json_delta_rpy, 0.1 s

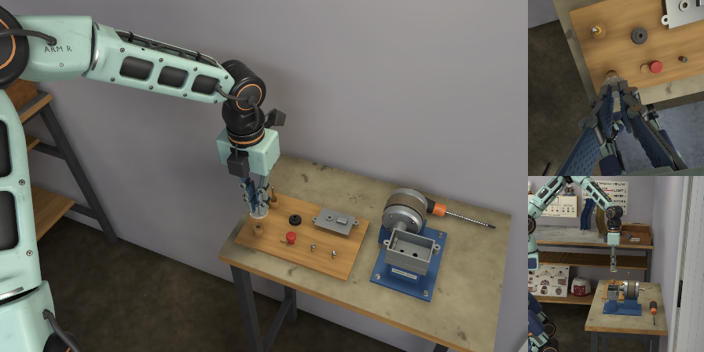R 480 -163 96, 1 -2 -100, -30 -95 1, 10. Base. Camera -95 -310 773, 69 15 -71, 14 -99 -8

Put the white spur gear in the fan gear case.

{"arm": {"position": {"x": -4.2, "y": -16.3, "z": 15.5}, "grip": 0.00}}
